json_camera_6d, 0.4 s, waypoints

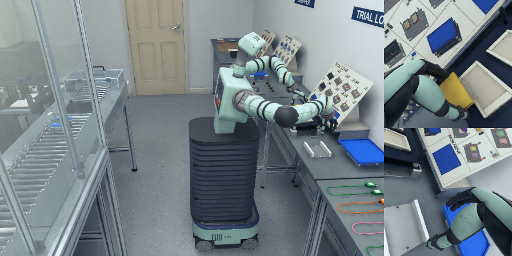R 689 13 1508, 3 88 47, 83 -28 48, 66, tips 13 0 105, 18 78 105, 3 78 105. L 665 -143 1850, 4 88 47, -100 5 0, 65, tips 13 -2 105, 18 -79 106, 4 -80 105. Base. Camera 877, -3 -88 -47
{"right": {"position": [0.689, 0.013, 1.508], "rotation": [-0.551, -0.377, 0.745, 0.834, -0.277, 0.477], "gripper": 0.066, "thumb": [0.013, 0.000, 0.105], "index": [0.018, 0.078, 0.105], "middle": [0.003, 0.078, 0.105]}, "left": {"position": [0.665, -0.143, 1.850], "rotation": [0.022, 0.470, -0.883, -0.999, 0.046, -0.001], "gripper": 0.065, "thumb": [0.013, -0.002, 0.105], "index": [0.018, -0.079, 0.106], "middle": [0.004, -0.080, 0.105]}, "base": [0.000, 0.000, 0.000]}

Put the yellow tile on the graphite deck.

{"right": {"position": [0.689, 0.013, 1.507], "rotation": [-0.551, -0.377, 0.744, 0.834, -0.278, 0.477], "gripper": 0.066, "thumb": [0.013, 0.000, 0.105], "index": [0.018, 0.079, 0.105], "middle": [0.003, 0.078, 0.105]}, "left": {"position": [0.662, -0.110, 1.817], "rotation": [0.017, 0.467, -0.884, -0.999, 0.043, 0.003], "gripper": 0.050, "thumb": [0.013, -0.019, 0.105], "index": [0.018, -0.069, 0.107], "middle": [0.004, -0.073, 0.105]}, "base": [0.000, 0.000, 0.000]}
